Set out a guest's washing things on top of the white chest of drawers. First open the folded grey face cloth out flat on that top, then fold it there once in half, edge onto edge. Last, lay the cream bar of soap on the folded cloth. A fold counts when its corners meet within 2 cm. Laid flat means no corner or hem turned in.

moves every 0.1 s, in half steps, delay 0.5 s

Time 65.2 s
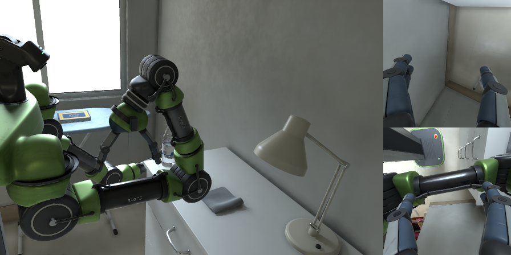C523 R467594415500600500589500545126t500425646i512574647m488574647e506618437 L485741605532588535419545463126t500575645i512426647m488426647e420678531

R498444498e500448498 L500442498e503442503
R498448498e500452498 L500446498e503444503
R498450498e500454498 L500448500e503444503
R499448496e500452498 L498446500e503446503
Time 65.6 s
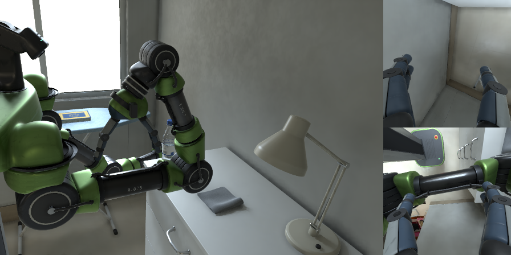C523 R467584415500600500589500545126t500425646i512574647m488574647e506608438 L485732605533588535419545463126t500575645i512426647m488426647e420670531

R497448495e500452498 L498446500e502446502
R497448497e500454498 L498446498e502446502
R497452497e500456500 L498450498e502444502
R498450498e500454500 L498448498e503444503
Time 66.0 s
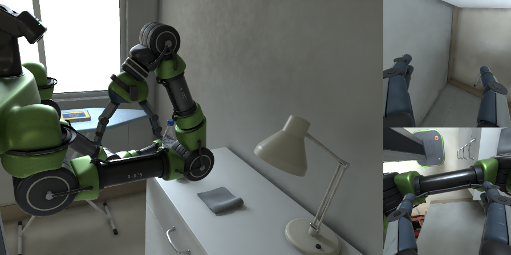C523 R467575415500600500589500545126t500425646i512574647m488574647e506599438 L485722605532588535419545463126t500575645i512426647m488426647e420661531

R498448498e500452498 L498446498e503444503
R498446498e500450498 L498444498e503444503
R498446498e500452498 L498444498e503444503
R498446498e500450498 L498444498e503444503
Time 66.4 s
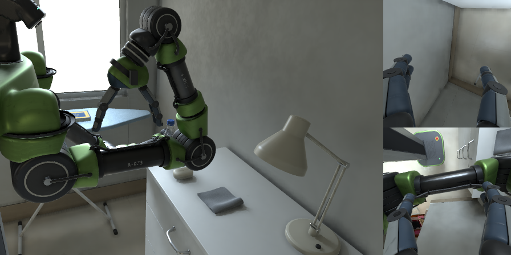C523 R467566415500600500589500545126t500425646i512574647m488574647e506590438 L485714605532588535419545463126t500575645i512426647m488426647e420652531

R498448498e500452498 L498446498e503444503
R498448498e500452498 L498446498e503444503
R498450498e500454498 L498448498e503444503
R498452498e500456498 L498450498e503444503
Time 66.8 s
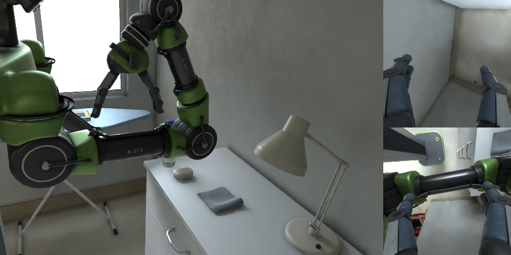C523 R467558415500600500589500545126t500425646i512574647m488574647e506582438 L485705605532588535419545463126t500575645i512426647m488426647e420644531

R497460495e498464498 L498458498e503444503
R497470495e498476498 L498470498e503454503
L498482498
R498492498
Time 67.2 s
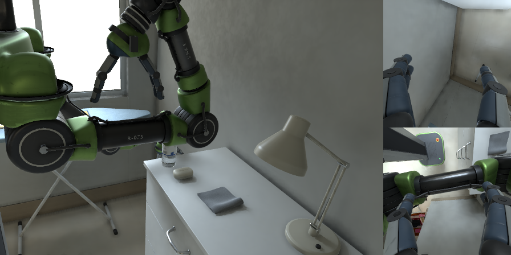C523 R467549415500600500589500545126t500425646i512574647m488574647e506573438 L485696605532588535419545463126t500575645i512426647m488426647e420635531

hold
hold
hold
R495498495497500503500
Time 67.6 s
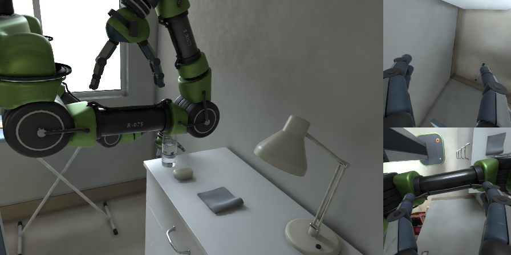C523 R467543415500600500589500545126t500425646i512574647m488574647e506568437 L485690605532588535419545463126t500575645i512426647m488426647e420628531

R492496492492498508500
R489494487484498515500
R485490482478496524500
R484488478473494531500
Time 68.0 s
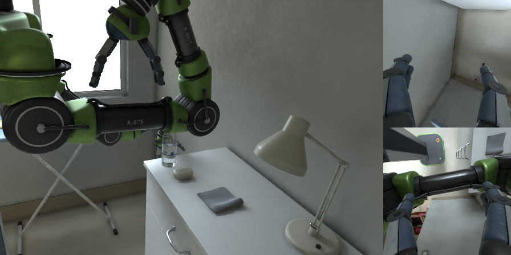C523 R467542415500600500589500545126t500425646i512574647m488574647e505567437 L485690605532588535419545463126t500575645i512426647m488426647e420628531

R481484473469488540500
R479482465467482548500
R479480456469476557500
R479476448475470566500
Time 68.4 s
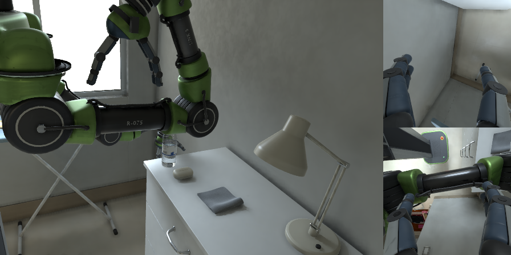C523 R465542414493599493588510546126t500425646i512574647m488574647e505570438 L485690605532588535419545463126t500575645i512426647m488426647e420628531

R481470438479466575500
R486460433481466586500
R493450429481468594500
R505438429479472604500
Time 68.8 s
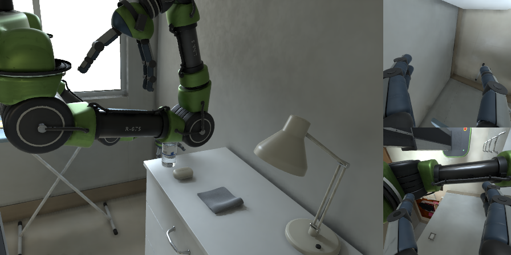C523 R462539408469592474577540549126t500425646i512574647m488574647e503579438 L485690605532588535419545463126t500575645i512426647m488426647e420628531

R521426435475478611500
R541416446470484616500
R560410460465490619500
R580412479457498620500
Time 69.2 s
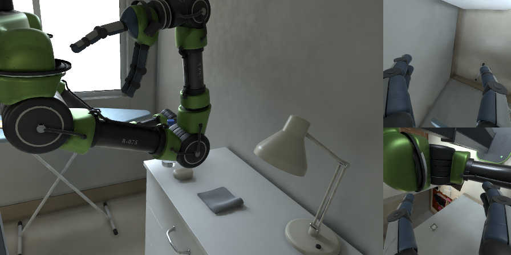C523 R458532398439566456540574555126t500425646i512574647m488574647e500594432 L485690605532588535419545463126t500575645i512426647m488426647e420628531

R600422504449504620500
R612440529439510616500
R621464554429514607500
R616492577421514597500
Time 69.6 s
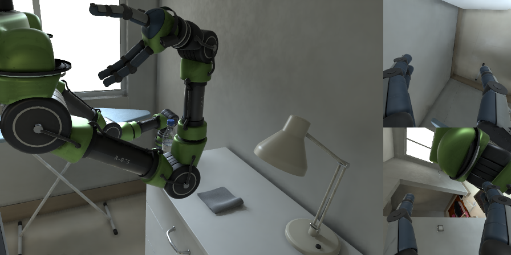C523 R463518388419510443480587544126t500425646i512574647m488574647e494613422 L485690605532588535419545463126t500575645i512426647m488426647e420628531

R602522594414512583500
R574550611410508566500
R538574623407506549500
R510592641403510532500
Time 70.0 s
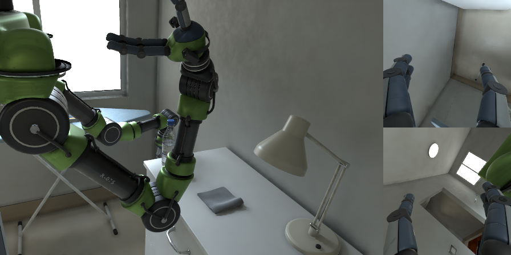C523 R481505391433441455428566522126t500425646i512574647m488574647e481631410 L485690605532588535419545463126t500575645i512426647m488426647e420628531

R503608669395520520500 L498498500
R515630690385530509500
R539658695379538508500
R561690677377540511500
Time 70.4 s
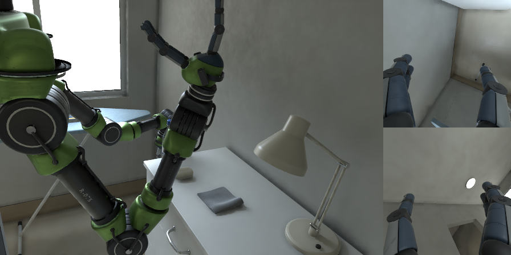C523 R497510409465407497406535501126t500425646i512574647m488574647e461644399 L485690605532588535419545463126t500575645i512426647m488426647e420628531

R574714646380540516500
R575732607383536521500
R569738569388534526500
R561736532393530530500
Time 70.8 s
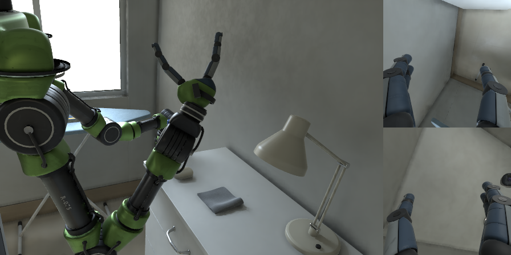C523 R500530441478420556403524497126t500425646i512574647m488574647e447649395 L485690605532588535419545463126t500575645i512426647m488426647e420627531

R549728501400528533500
R534714475409526533500
R520696457416524535500
R507674442425522534500
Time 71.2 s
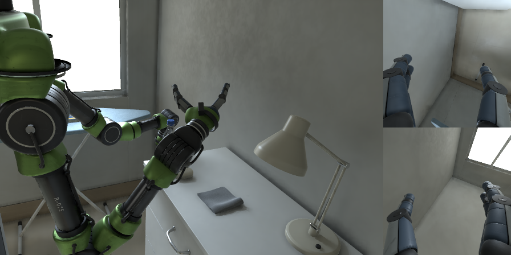C523 R513568463501472596401514505126t500425646i512574647m488574647e440651393 L485690605532588535419545463126t500575645i512426647m488426647e420627531

R498650436433520532500
R490628432442518530500
R485606437451516528500
R482586443457512525500
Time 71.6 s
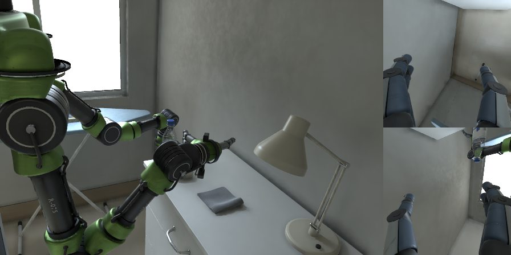C523 R520606462516526595401500517126t500425646i512574647m488574647e435651391 L485690605532588535419545463126t500575645i512426647m488426647e420627531

R482568451467510521500
R484550460474508515500
R488532471481506510500
R492518482489504506500
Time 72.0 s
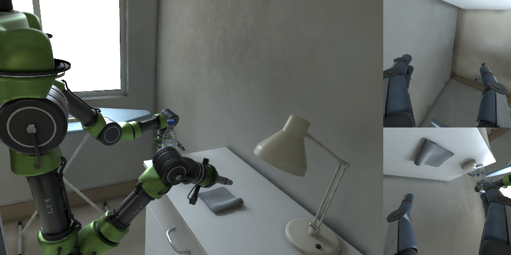C523 R520630451518560578405490529126t500425646i512574647m488574647e431652390 L485690605532588535419545463126t500575645i512426647m488426647e420627531

hold
R497502495
hold
hold
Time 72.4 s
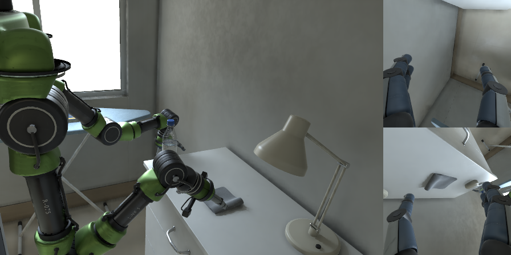C523 R517640444515573567408486536126t500425646i512574647m488574647e430652390 L485690605532588535419545463126t500575645i512426647m488426647e420627531

hold
hold
hold
R497498497
hold
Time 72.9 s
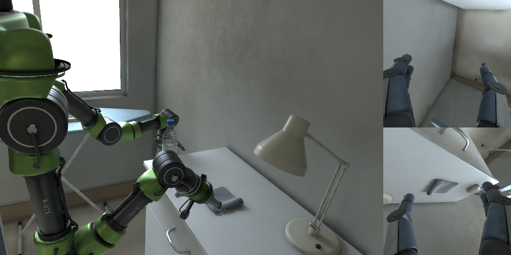C523 R517641443515575565408486537126t500425646i512574647m488574647e430652390 L485690605532588535419545463126t500575645i512426647m488426647e420627531

hold
R498498498
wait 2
R500500498498498502500t500507500i500493500m500493500 L511482496499510496500t500492500i500508500m500508500
R500500498496496501500t500512500i500488500m500488500 L523468497500520492500t500488500i500512500m500512500
R500500498494494501500t500511500i500489500m500489500 L536450496499532487500t500489500i500511500m500511500
R502498498492494498500t500511499i500490499m500490499 L543438493499538485500t500489500i500511500m500511500
R502498498490494498500t500511500i500489500m500489500 L545430492500544484500t500489500i500511500m500511500
R503500497490492498500t500511500i500489500m500489500 L543426491502546484500t500489500i500511500m500511500
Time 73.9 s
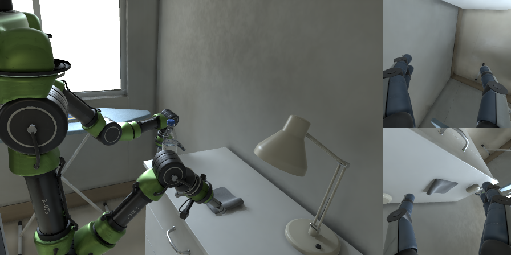C523 R516641442515575565408486537126t500425646i512573647m488573647e430652390 L485690605533588535419545463126t500575646i512426647m488426647e420627531

R503500497490492500500t500512500i500488500m500488500 L541424489501548486500t500489500i500511500m500511500
R505500497490492500500t500511500i500489500m500489500 L539422488503548488500t500489500i500511500m500511500
R504500499488492499500t500511500i500489500m500489500 L536420485505546489500t500489500i500511500m500511500
R504500499488492499500t500512500i500488500m500488500 L534420485506546491500t500489500i500511500m500511500
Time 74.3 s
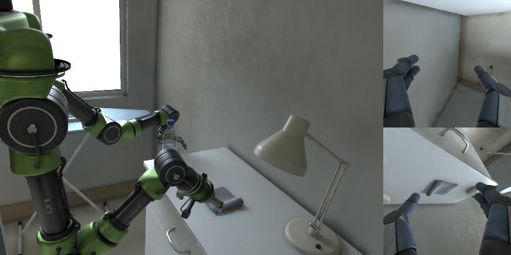C523 R517641442513577562407487535101t500440646i512558647m488558647e432652391 L492682604544586527417550477101t500560646i512442647m488442647e420627532

R502500498488492499500t500512500i500488500m500488500 L533418483508548492500t500489500i500512500m500512500
R502500498490490500500t500512500i500488500m500488500 L531418482508548493500t500488500i500512500m500512500
R502500498490490500500t500501500i500499500m500499500 L527418479509548496500t500498500i500501500m500501500
R505500497490490500500t500509498i500493499m500493499 L525416479509546498500t500491498i500507499m500507499
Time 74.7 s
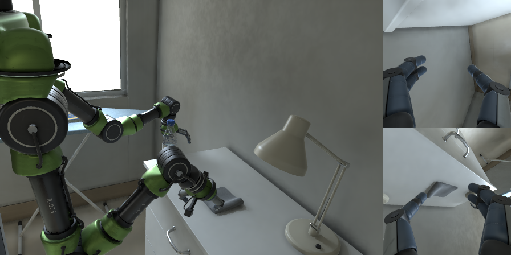C523 R518641442510581558406490531073t500454646i512545647m488545647e435651392 L499670603556581514418557500073t500546646i512455647m488455647e422625534

R505500497488492497500t500504500i500496500m500496500 L523418479511546498500t500496500i500504500m500504500
R505500497488492497500t500505500i500495500m500495500 L521420478512546501500t500495500i500505500m500505500
R502500498488492499500t500504499i500496499m500496499 L522420476512548501500t500494499i500505499m500505499
R502500498488492499500t500516495i500488497m500488497 L523422472514546503500t500483495i500513497m500513497
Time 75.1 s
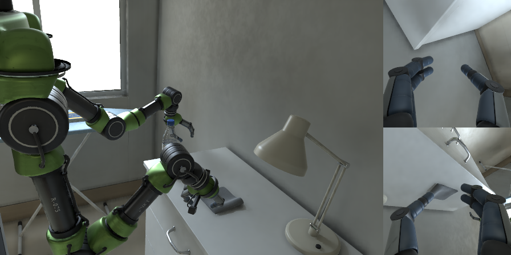C523 R518642442507585553404492527045t500468646i512531647m488531647e438651393 L505656600562579501424560525047t500533646i512469647m488469647e424622535

R502500498488492499500t500504499i500497499m500497499 L521422470513546505500t500501500i500501500m500501500
R504500499490490500500t500496502i500502501m500502501 L522424466515546507500t500505502
R504500499490490500500 L522428464515546507500
R502500498490492500500 L525430461516544510500t500503501
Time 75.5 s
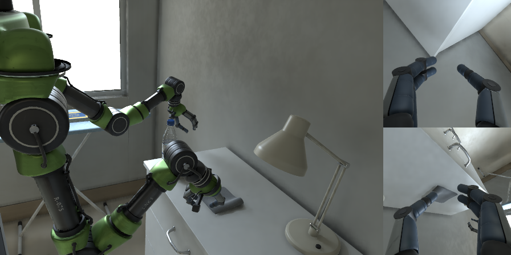C523 R519642442506588547403494523037t500473645i512527647m488527647e441650395 L509643596561579489434558548037t500528646i512473647m488473647e428617537

R502500498488492497500 L526436457516544512500
R503500497488492497500t500499500 L529440451516544512500
R504500499488490497500 L531448445515544514500
R504500499488490499500 L534456440515544514500
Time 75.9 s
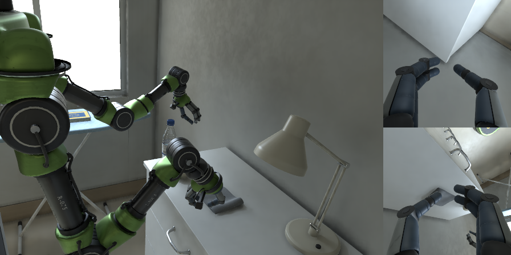C523 R520642442503591541402496518029t500477645i512523646m488523646e443650396 L513631591554582480448551568031t500525645i512476646m488476646e433611538

R504500499490492500500 L535464434515544514500
R502500498490492500500 L538474429515544514500
R503500497490492500500 L540484423516544512500
R502500498488492499500 L539494418516544512500
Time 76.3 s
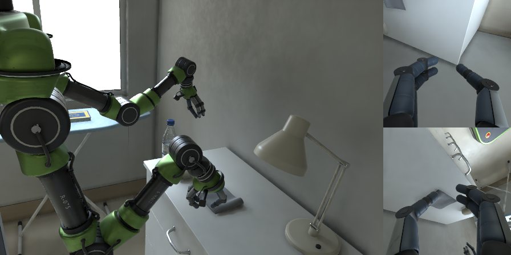C523 R521642442502594535401498513034t500474646i512525646m488525646e445649398 L517620584543587475464542584034t500526646i512475647m488475647e440605536

R502500498488492499500 L539502415516544512500
R502500498488492497500 L540512411516544512500
R502500498488490497500 L539522408516544510500
R504500499490490500500 L537530406515544507500
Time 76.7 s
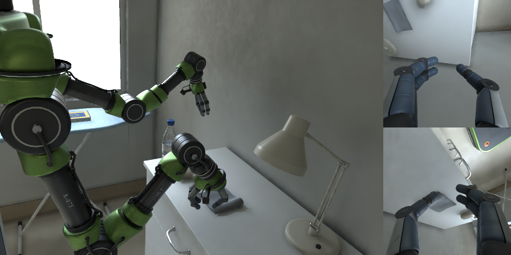C523 R522643442501596529400498508034t500474646i512525646m488525646e447649399 L523615573529592474484532594034t500526646i512475647m488475647e447601530

R504500499490490500500 L533536405515544507500
R502500500488492499500 L532542403513546505500
R502502500488492499500 L528550402513546505500
R502500500488492499500 L525554399514546503500
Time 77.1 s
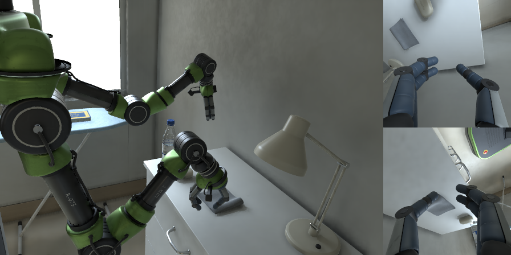C523 R522643441500597523400499504034t500474646i512525646m488525646e449648400 L530616559516596477507523597034t500526646i512475647m488475647e451601521

R502500500490492498500 L521558398514546503500
R502500498488492497500 L519560398512546503500
R502500498488492497500 L514564399512548501500
R502500500490492500500 L509562404510544500500
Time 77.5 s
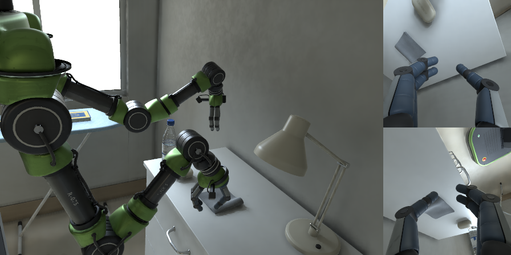C523 R523643441499599516400500498034t500474646i512525646m488525646e451647402 L536623544507598482531515594034t500526646i512475647m488475647e453605511

R500500500494494501500 L505546431506532499500
L500524463
R498498502498498500500 L499508487
R498498502
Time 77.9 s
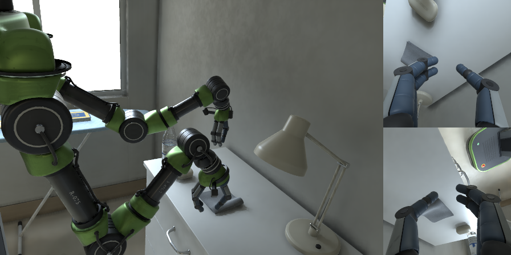C523 R524644441500600510400500494034t500474646i512525646m488525646e452647403 L539632527501599488555509583034t500526646i512475647m488475647e451611501

hold
hold
hold
hold
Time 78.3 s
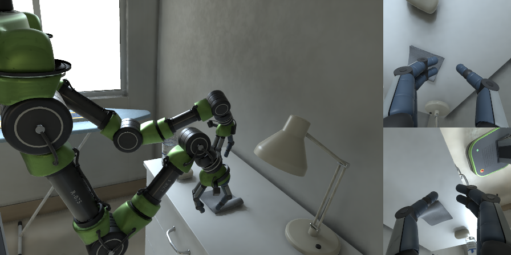C523 R525644441499600506400500491034t500474646i512525646m488525646e452647404 L540640516499600492568506573034t500526646i512475647m488475647e449615497

L494496501
hold
hold
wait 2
R500500500498498500500 L497522467504516499500
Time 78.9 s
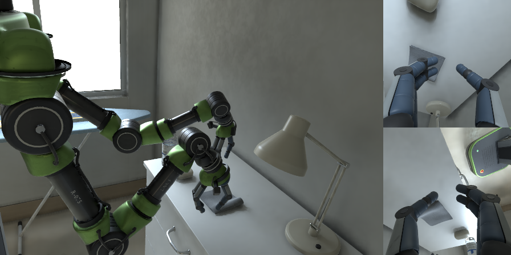C523 R525644441499600506400500490034t500474646i512525646m488525646e452647404 L540640516499600492569507573034t500526646i512475647m488475647e449615497

R500500500494496499500 L498546434509530498500
R500500500492494498500 L496564407511542498500
R500498500 L493568402509544496500
R500498500494496499500 L490560414507540495500
L490548432507532497500
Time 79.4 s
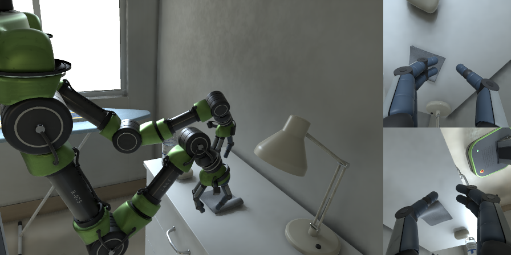C523 R525644441499600505401500490034t500474646i512525646m488525646e452647404 L540640515499600493570506571034t500526646i512475647m488475647e449616496

R498500502496498499500 L493530459
hold
L497504493
R498498500
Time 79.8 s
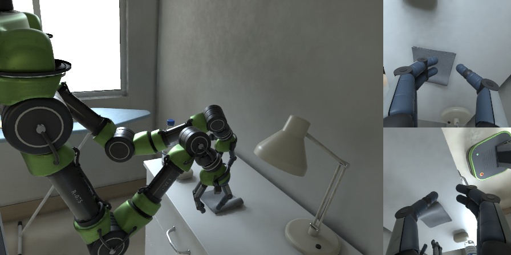C523 R525644441500600502401500487034t500474646i512525646m488525646e453646405 L540651500499600498585501553034t500526646i512475647m488475647e443623489

R498498500
hold
L498512502
L500534502498500500500
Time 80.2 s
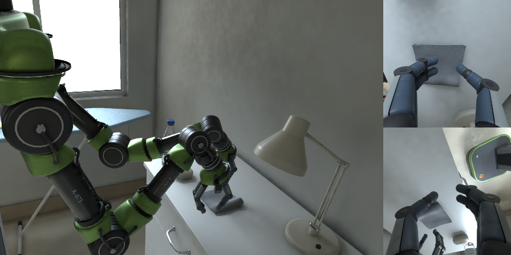C523 R525644441500600500401500486034t500474646i512525646m488525646e453646405 L539655495500600501589500546034t500526646i512475647m488475647e441625487

L500550502498500502500
L500548500
L498536500
L498528500
L498520500
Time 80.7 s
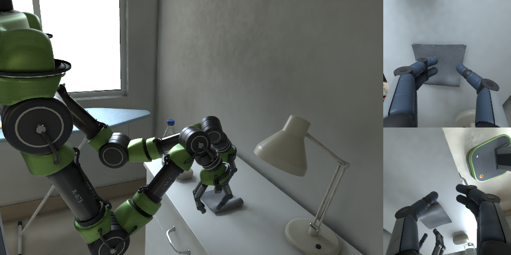C523 R525644441500600500401500486034t500474646i512525646m488525646e453646405 L539657495500600500589500546034t500526646i512475647m488475647e440626487

hold
hold
Lt500501500
hold
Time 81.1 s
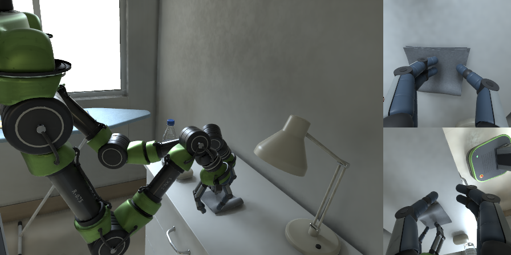C523 R525644441500600500401500486034t500474646i512525646m488525646e453646405 L539664495499600499589501546034t500526646i512475647m488475647e440626487

hold
L496502499t500495500i500505500m500505500
L494504499
L490506498m500505500
L490506498t500495500i500505500m500505500
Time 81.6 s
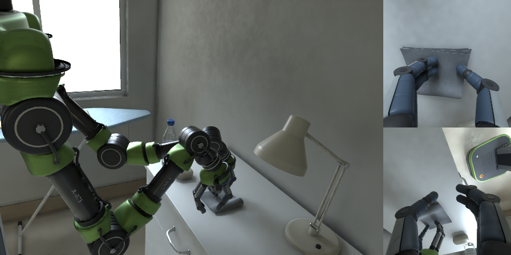C523 R525644441500600500401500486034t500474646i512525646m488525646e453646405 L540666495499600500589501546034t500526645i512474647m488475647e439627487

L489506495t500495500i500505500m500505500
L489506495t500495500i500505500m500505500
L489508495t500495500i500505500m500505500
L488508497t500501500i500505500m500505500
L488508497t500501500i500505500m500505500
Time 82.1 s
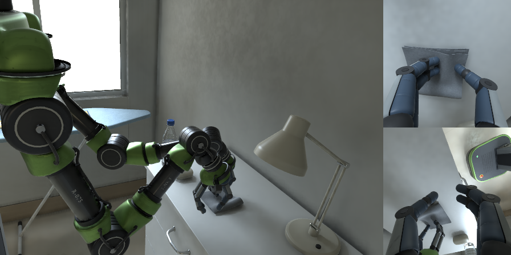C523 R525644441500600500401500486034t500474646i512525646m488525646e453646405 L539666495499600500589501546026t500522645i512478646m488479647e439627487

L488508497i500505500m500506500
L488508497i500505500m500506500
L488508497i500505500m500506500
L488508497i500505500m500507500
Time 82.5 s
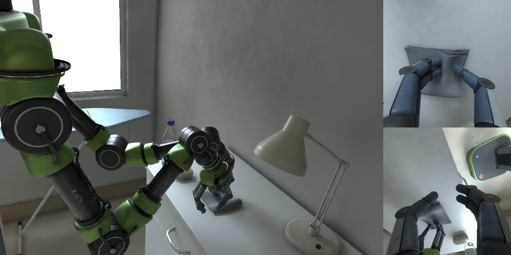C523 R525644441500600500401500486034t500474646i512525646m488525646e453646405 L538666494500600500589500546018t500519646i512483647m488484647e438628486

L488508497t500499500i500505500m500507499
L488508497i500505500m500507499
Li500505500m500506499
Li500505500
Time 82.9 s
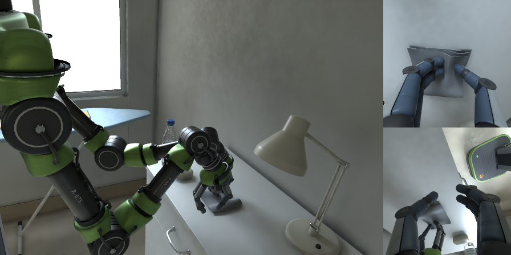C523 R525644441500600500401500486034t500474646i512525646m488525646e453646405 L537666494500600500589500546016t500522646i512488647m488490647e437629486

Li500506499
Lt500497499i500501499
Lt500493498i500503498m500504498
Lt500490496i500505497m500506497
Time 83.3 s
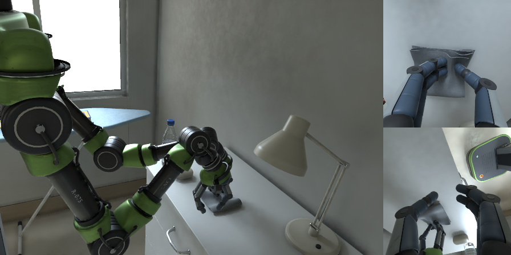C523 R525644441500600500401500486034t500474646i512525646m488525646e453646405 L536666493500600500589500546011t500523646i512493647m488496647e436629486

Lt500490497
hold
hold
hold
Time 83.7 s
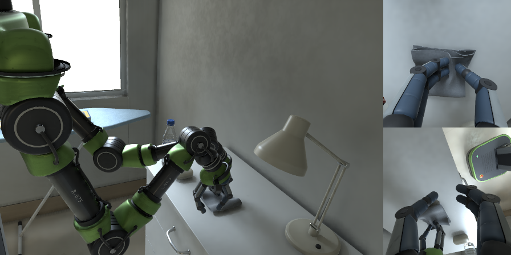C523 R525644441500600500401500486034t500474646i512525646m488525646e453646405 L536666493500600500589500546009t500524646i512496646m488499647e436629486

hold
L496492499
L496476499
L499460496
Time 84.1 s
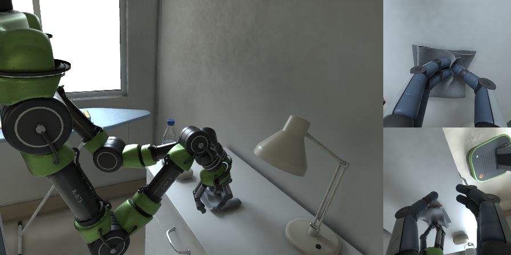C523 R525644441500600500401500486034t500474646i512525646m488525646e453646405 L536666493500600499589501546000t500518644i512499645m488503645e436630486

L500450490
L502444484m500503499
L502448482
L501462486
Lt500497499
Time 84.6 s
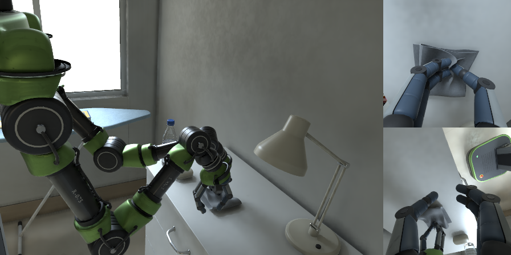C523 R525644441500600500401500486034t500474646i512525646m488525646e453646405 L536663493499600499589501546000t500516644i512500644m488502645e437629486

hold
hold
hold
L497470495503500497500
